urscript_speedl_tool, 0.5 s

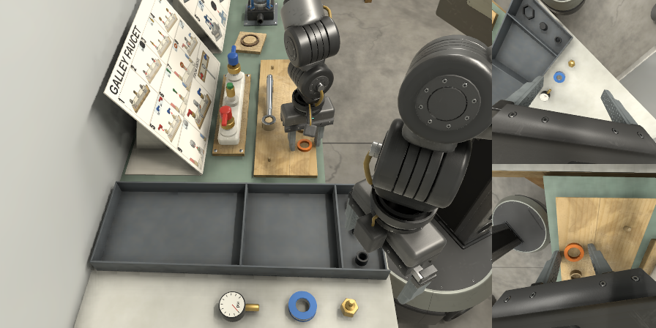R 92 735 639, -1 100 0, -98 -1 -18, 52. L 147 522 241, 0 100 0, 43 0 -90, 110. Camera 761, -5 78 62, 100 7 0

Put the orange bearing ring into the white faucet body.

speedl(in_tool([-0.001, -0.001, -0.001, 0.00, 0.00, 0.00]), a=5) # right
rq_move(163) # right
speedl(in_tool([0.000, 0.000, 0.000, 0.00, 0.00, 0.00]), a=5) # left
rq_move(0) # left
